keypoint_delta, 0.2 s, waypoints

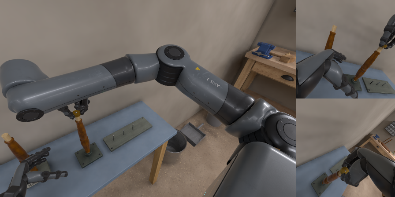R -223 391 380, 0 100 0, 51 0 86, 17, tips 14 28 122, 25 62 124, 6 60 125, -14 42 57. L -278 516 255, 53 51 68, 79 0 -61, 96, tips 17 13 122, 29 -106 123, 6 -107 125, -18 -107 121. Base. Camera 676, 5 63 78, 100 -9 0

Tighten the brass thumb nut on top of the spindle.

R500499498504501515496501485t507531488i499482493m500480490r500501500 L500500500 B500500500
